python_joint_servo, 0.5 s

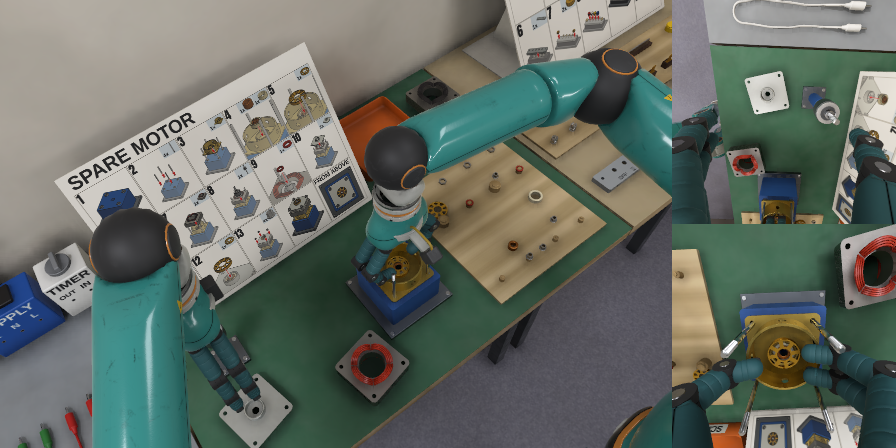R joints 122 48 -71 92 99 -97 -4, 522 -47 90, 1 0 -100, 24 97 0, 34, tips 0 -27 130, 12 23 131, -12 25 131. L joints 127 63 -73 73 -78 105 26, 597 223 172, -1 0 -100, 97 -26 -1, 126, tips 0 75 146, 12 -74 147, -12 -74 146. Torso joints 356. Base. Camera 277 262 778, 44 -36 -82, -75 -65 -11
right.servo_j([2.126, 0.830, -1.238, 1.598, 1.725, -1.685, -0.078])
right.gripper.move(0.034)
right.move_thumb(0.000, -0.027, 0.130)
right.move_index(0.012, 0.023, 0.131)
right.move_middle(-0.012, 0.025, 0.131)
left.servo_j([2.217, 1.093, -1.276, 1.276, -1.361, 1.833, 0.456])
left.gripper.move(0.126)
left.move_thumb(0.000, 0.075, 0.146)
left.move_index(0.012, -0.074, 0.147)
left.move_middle(-0.012, -0.074, 0.146)
torso.move(0.356)
base.move(0.000, 0.000, 0.000)

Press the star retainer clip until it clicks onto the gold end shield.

right.servo_j([2.169, 0.828, -1.210, 1.565, 1.758, -1.737, -0.087])
right.gripper.move(0.033)
right.move_thumb(0.000, -0.026, 0.130)
right.move_index(0.012, 0.024, 0.130)
right.move_middle(-0.012, 0.024, 0.131)
left.move_middle(-0.012, -0.074, 0.147)
